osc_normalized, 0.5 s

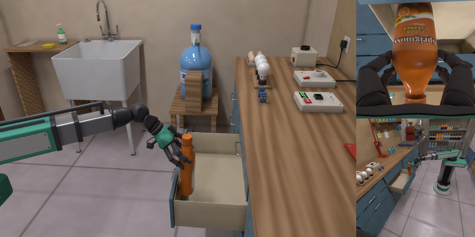R 384 -690 778, 0 -68 -73, 100 0 0, 87, tips 19 -52 146, 18 51 146, -18 46 147, -18 -47 147. Camera -514 -800 1421, 87 13 -47, 13 -99 -3

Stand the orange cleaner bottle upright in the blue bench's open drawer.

[-0.006, 0.004, -0.313, 0.003, 0.000, 0.000, -0.15, 0.000, 0.000, 0.000, 0.000, 0.000, 0.000, 0.000, 0.000, 0.000, 0.000, 0.000, 0.000]
